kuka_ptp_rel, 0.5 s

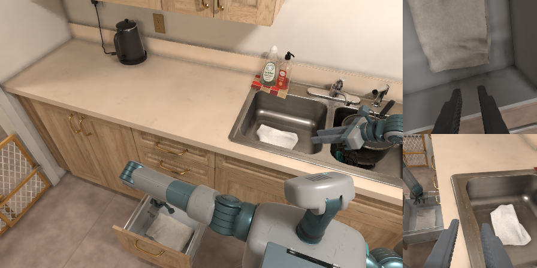R joints 132 43 -93 128 -67 43 22, 445 16 1087, 26 72 -64, 94 -34 0, 36. L joints 49 78 -118 88 41 -35 -44, 269 719 350, -1 34 -94, -99 11 5, 26. Torso joints 484. Camera -374 130 1834, 65 28 -71, 38 -93 -2

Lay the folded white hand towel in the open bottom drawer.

L: PTP_REL {A1 0.83, A2 1.47, A3 1.01, A4 2.08, A5 0.50, A6 -1.19, A7 -0.87}
